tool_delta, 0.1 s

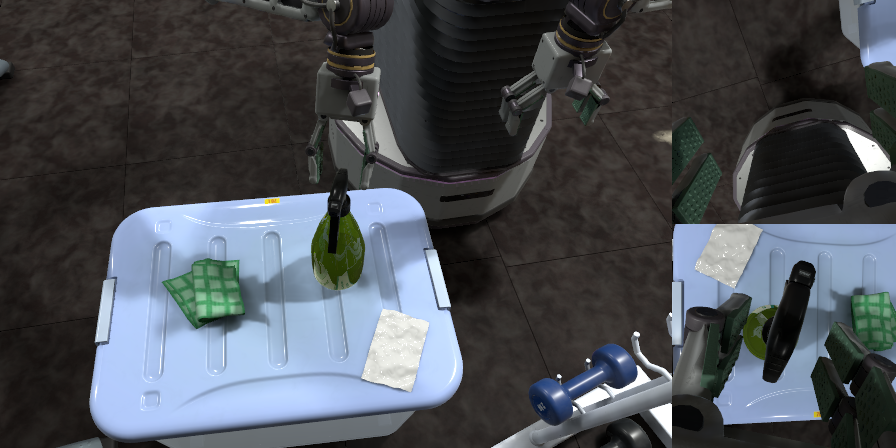R 13 624 545, -7 91 -41, -99 -1 14, 59. L 337 629 658, 0 100 0, -98 0 -18, 112. Camera 1276, 1 81 58, 100 -1 0

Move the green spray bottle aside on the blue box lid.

R499500524501500498501 L500500500500500500500
